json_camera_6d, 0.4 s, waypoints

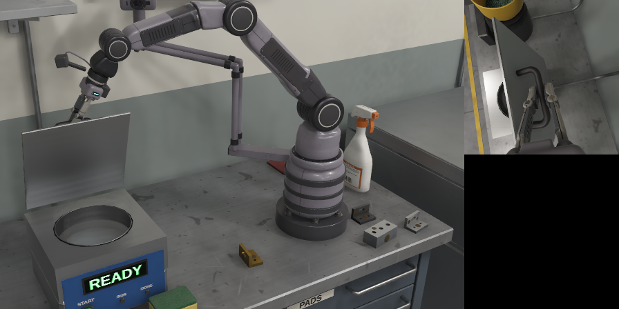R -354 -72 1356, -51 83 23, -50 -51 70, 9. Camera 919, 1 -90 -43
{"arm": {"position": [-0.354, -0.072, 1.356], "rotation": [-0.695, -0.240, -0.677, -0.503, -0.511, 0.697], "gripper": 0.009}}

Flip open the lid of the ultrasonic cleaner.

{"arm": {"position": [-0.378, -0.092, 1.390], "rotation": [-0.701, -0.239, -0.672, -0.505, -0.499, 0.704], "gripper": 0.007}}
